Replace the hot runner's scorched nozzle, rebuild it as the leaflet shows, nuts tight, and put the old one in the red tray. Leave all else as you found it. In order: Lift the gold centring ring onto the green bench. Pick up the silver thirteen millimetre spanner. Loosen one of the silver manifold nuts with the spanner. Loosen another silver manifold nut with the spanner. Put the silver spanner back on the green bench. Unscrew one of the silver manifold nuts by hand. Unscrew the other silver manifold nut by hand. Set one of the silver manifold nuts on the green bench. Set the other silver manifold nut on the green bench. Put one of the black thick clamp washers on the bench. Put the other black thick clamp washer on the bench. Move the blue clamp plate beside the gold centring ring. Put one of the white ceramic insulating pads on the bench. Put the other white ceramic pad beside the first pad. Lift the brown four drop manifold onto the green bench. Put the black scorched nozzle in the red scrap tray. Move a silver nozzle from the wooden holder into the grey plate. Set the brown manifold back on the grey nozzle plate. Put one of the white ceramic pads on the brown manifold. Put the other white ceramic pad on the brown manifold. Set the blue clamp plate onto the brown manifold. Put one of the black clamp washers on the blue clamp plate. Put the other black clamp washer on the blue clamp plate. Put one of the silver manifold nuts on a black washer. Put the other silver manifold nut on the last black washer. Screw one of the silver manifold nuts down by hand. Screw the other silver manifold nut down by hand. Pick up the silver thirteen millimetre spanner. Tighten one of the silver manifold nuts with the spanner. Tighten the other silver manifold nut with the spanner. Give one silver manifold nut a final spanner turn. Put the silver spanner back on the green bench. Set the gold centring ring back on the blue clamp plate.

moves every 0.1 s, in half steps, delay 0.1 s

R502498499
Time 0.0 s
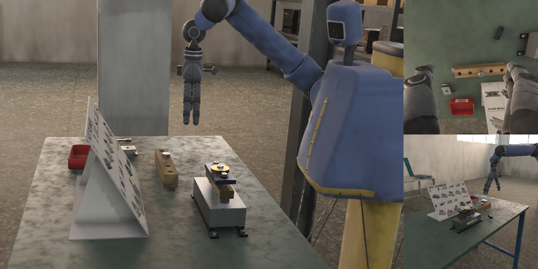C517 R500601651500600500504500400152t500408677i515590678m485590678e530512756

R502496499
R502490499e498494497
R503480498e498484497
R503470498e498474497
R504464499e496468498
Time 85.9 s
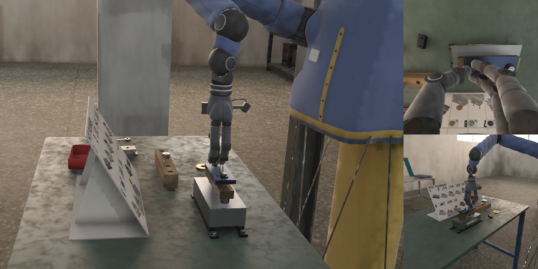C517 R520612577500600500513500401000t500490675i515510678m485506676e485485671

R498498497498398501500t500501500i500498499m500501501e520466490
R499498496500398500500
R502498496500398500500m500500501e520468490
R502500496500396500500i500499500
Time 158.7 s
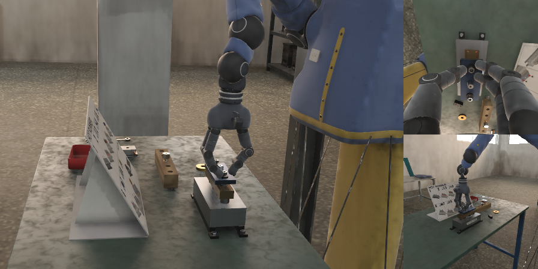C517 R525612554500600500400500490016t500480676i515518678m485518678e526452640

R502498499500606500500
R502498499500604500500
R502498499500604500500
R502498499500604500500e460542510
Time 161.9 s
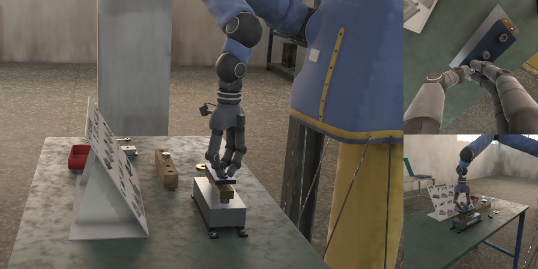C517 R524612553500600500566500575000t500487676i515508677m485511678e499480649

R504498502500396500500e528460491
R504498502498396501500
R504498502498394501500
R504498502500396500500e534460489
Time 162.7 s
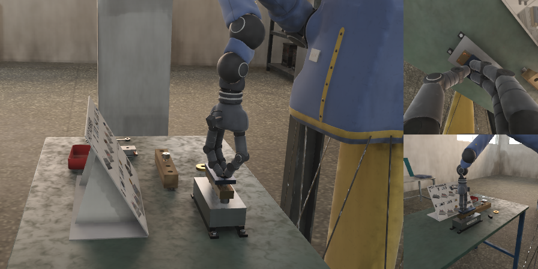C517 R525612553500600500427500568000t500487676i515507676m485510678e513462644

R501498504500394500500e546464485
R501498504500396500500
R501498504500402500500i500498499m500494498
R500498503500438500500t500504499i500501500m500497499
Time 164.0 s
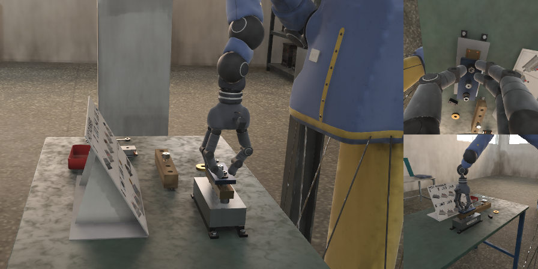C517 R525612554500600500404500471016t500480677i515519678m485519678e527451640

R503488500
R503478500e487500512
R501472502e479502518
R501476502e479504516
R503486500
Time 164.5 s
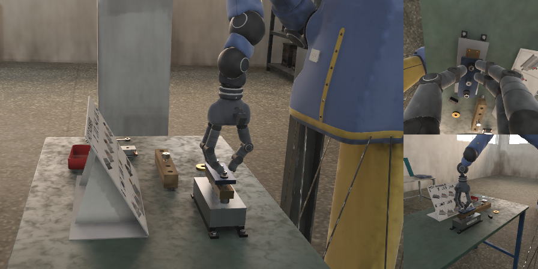C517 R525609554500600500404500471016t500480677i515519678m485519678e525451642

hold
hold
hold
Rt500490504i500510504m500510504
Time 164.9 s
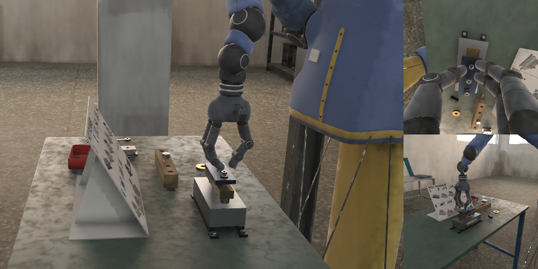C517 R525608554500600500404500471016t500480677i515519678m485519678e524451643

R501496502t500469507i500533507m500533507
Rt500448504i500553503m500550504
Rt500445497i500552497m500558496
Rt500459493i500539493m500542493
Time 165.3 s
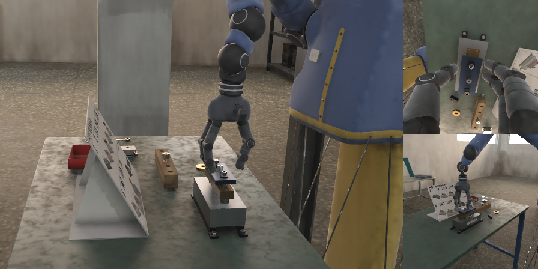C517 R525607554500600500404500471077t500450684i515549685m485549685e524451643

Ri500523494
Rt500491497
hold
R503498500500502500500t500503499i500496500m500496500
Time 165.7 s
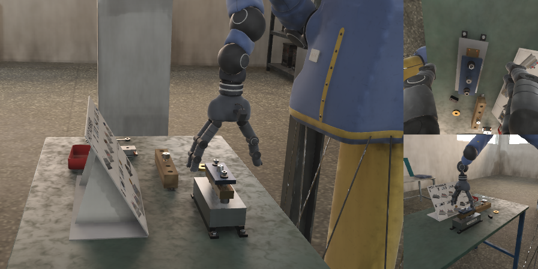C517 R525607554500600500404500471152t500409677i515589678m485590678e524451643

R503498500498516501500t500511500i500488500m500488500e464526509
R502498499498536501500t500511500i500488500m500488500e449538516
R500498500500562500500t500510500i500489500m500489500
R502496499501586502500t500508500i500489500m500489500
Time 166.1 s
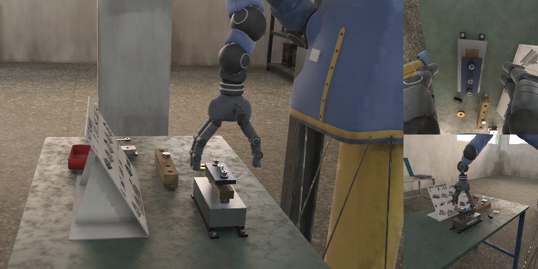C517 R525607554500600500402500479142t500416677i515581679m485581679e519454645

R504494499500598503500t500506500i500489500m500489500
R506496498500600503500t500506500i500489500m500489500
R503498498501600502500t500506500i500489500m500489500
R502498499503600500500t500507500i500489500m500489500
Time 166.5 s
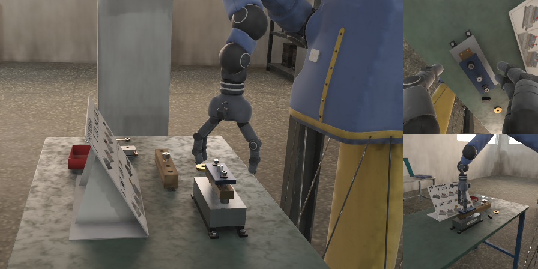C517 R525607553499600500412499548116t500427677i515566678m485566678e511462647

R502498496504600502500t500508499i500489500m500489500
R503498498502600503500t500509499i500488500m500489500e480540493
R503498498501600502500t500509500i500488496m500488497
R502498499503602500500t500509500i500488490m500488491
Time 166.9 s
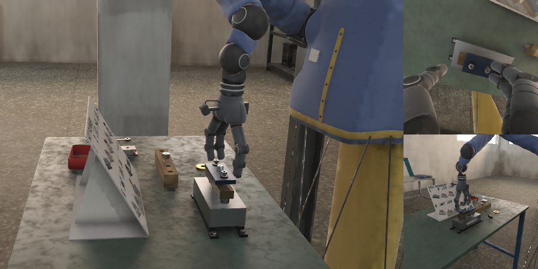C517 R525607553499600503467497594093t500437677i515552678m485553678e506470647

R502500499503600500500t500509500i500487483m500488485
R503500498503600500500t500509499i500489486m500489485e480540500
R503500498502594499500t500511493i500490492m500490491e485526504
R503500498502588499500t500512488i500490498m500490496
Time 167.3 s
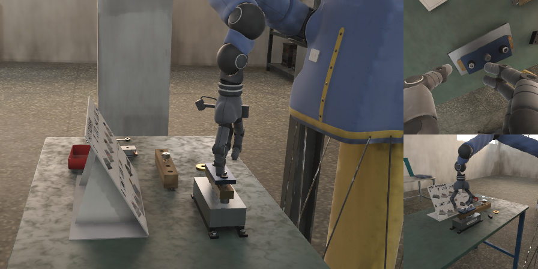C517 R525607553502600504539495592064t500448676i515534662m485536664e500479648

R502500499502590499500t500513484i500488500m500489499
R500504500502594499500t500512489i500489500m500488500
R500508500500578497500t500509494i500495500m500495500
R503514498500554497500t500506499i500496500m500495500e484534505
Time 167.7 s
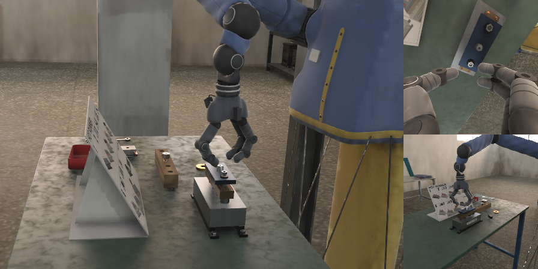C517 R525607552505600503587494548034t500465660i515522660m485523660e495487650

R504510499502528499500t500505500i500498500e494518499
R504504499501510502500t500504500
Rt500508500
hold
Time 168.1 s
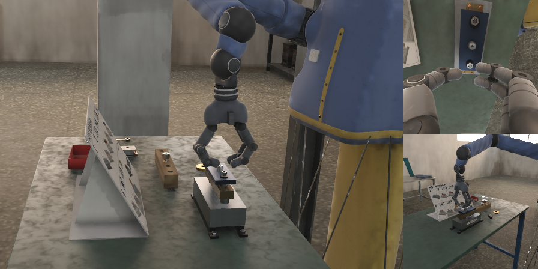C517 R525610552507600502597493524023t500473659i515518660m485518660e493492651

Rt500506500
R500508500t500501499i500499499m500499499
R500520500t500502500i500500499m500501500
R503526500t500501500i500501500m500501500
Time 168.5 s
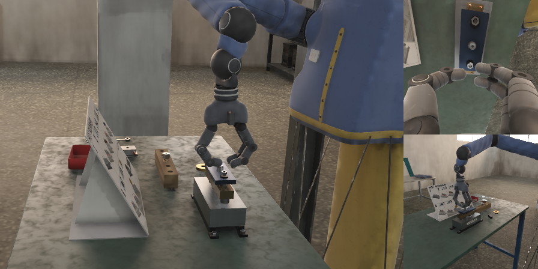C517 R525610552507600502597493524016t500479659i515518660m485518660e493492651

R503524500i500499500m500499500
R503514500t500505500i500496501m500495501
R503504500m500495500
Rt500505500i500495500m500495500
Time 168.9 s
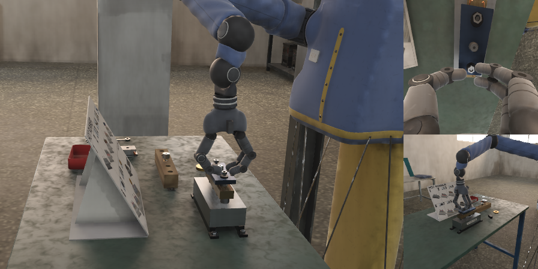C517 R525615552507600502597493524013t500481659i515517660m485517660e492495650

Rt500504500i500495500m500495500
Rt500504500i500495500m500495500
Rt500499499i500499499m500495500
Rt500501498i500497498m500500499
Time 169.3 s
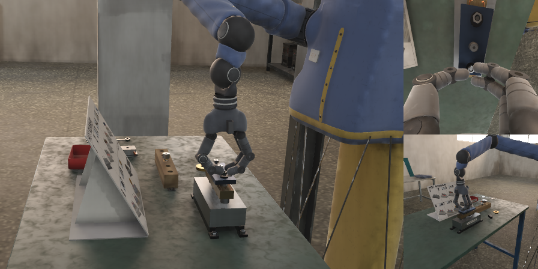C517 R525615552507600502597493524004t500486660i515513662m485510660e492495650

R503500500500498500500t500503498i500496497m500500499
R503498500500472500500t500504497i500495497m500499498
R507498502500434500500t500504498
R508498504500412500500t500504498i500494497e529460478
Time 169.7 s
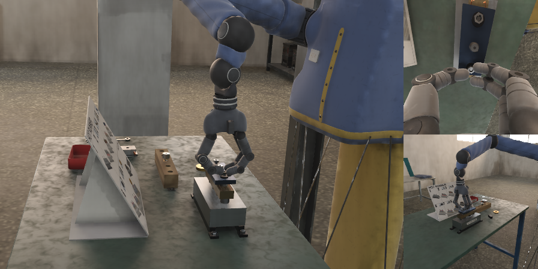C517 R525615552507600503595493532003t500486658i515514661m485509659e493494650

R508498504500404500500e532454479
R506498505500404500500e531456481
R505498506500404500500e532456483
R503496508500406500500
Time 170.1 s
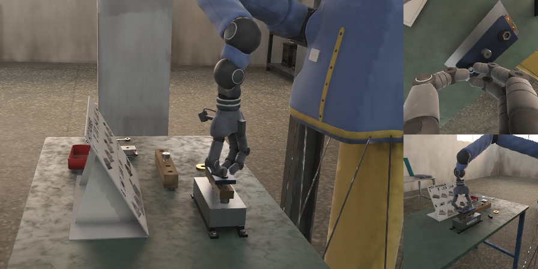C517 R526615553504600506554493584002t500486658i515513661m485508658e499485645

R503496508500406500500
R503498508500406500500
R502498509500406500500
R500492507498434501500
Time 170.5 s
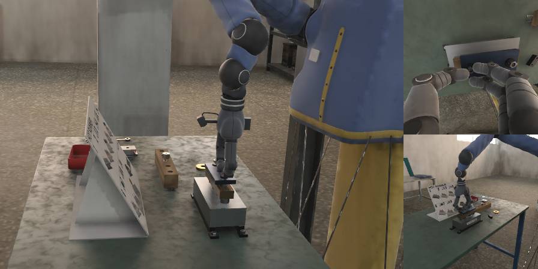C517 R526615554499600507488493599003t500485659i515513661m485508658e506475642

R501486504498470501500
R501480504
R501476502
R501482502
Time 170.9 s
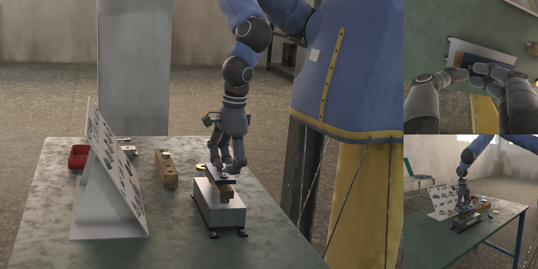C517 R526613555497600506459493591003t500485659i515513661m485508658e509470643

R503492500
hold
hold
R515498496500518500500
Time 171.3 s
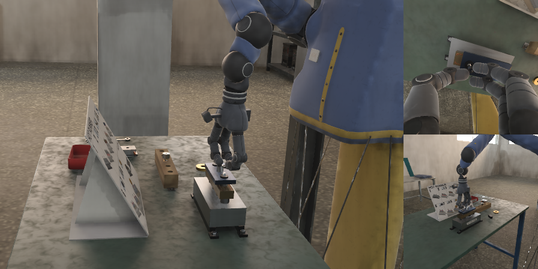C517 R526611555497600506459493591003t500485659i515513661m485508658e509469643

R532500493500538500500e499520488
R552512489500564500500e493540480
R563524487500584500500e485560476
R569534485500592500500
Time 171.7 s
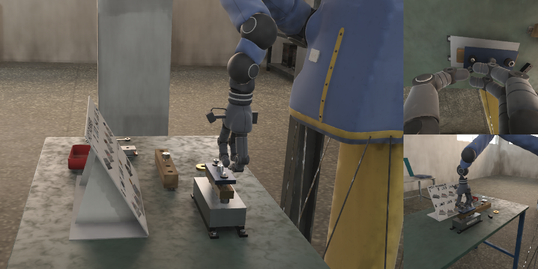C517 R532612553499600507484493599003t500485659i515513661m485508658e509473641

R571540484500594500500
R571546484500594500500
R570552487500592500500
R575560486500592500500e491592474
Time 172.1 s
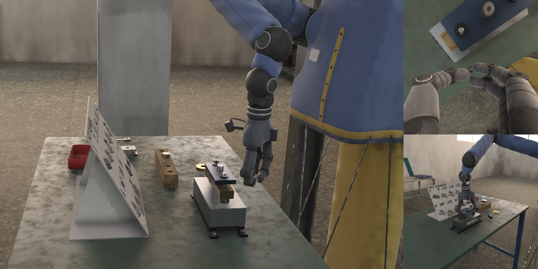C517 R546621550503600506549493587002t500485659i515513661m485508658e505489636

R575570486499592498500e495598474
R574582485500592500500e498606474
R559586488500570500500e502598476
R542582493498538501500
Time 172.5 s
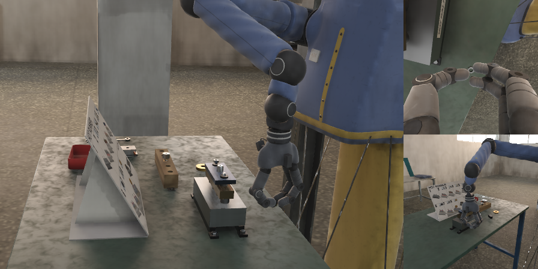C517 R561636546507600503593493537002t500485659i515513661m485508658e504509630

R520560497498514501500
R508538501
R501514502
hold
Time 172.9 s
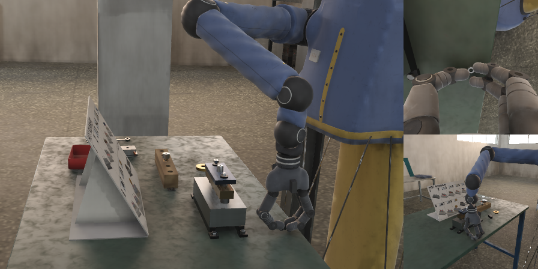C517 R567649545507600502598493520002t500486659i515513661m485508658e506521626

R501500502
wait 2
Rt500502499i500497499
Rt500499500i500501500
Rt500498500i500502500m500502500
Rt500496500i500503500m500504500
